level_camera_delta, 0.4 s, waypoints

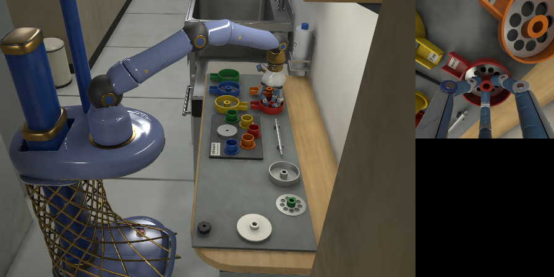R 254 842 1356, 0 100 0, 100 0 5, 20, tips 0 -15 145, 16 11 146, -15 10 146. Base. Camera 1742, 0 60 80, 100 0 0

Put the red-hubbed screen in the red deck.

R500501500500501499503t500498500i501501500m498501500 B500500500
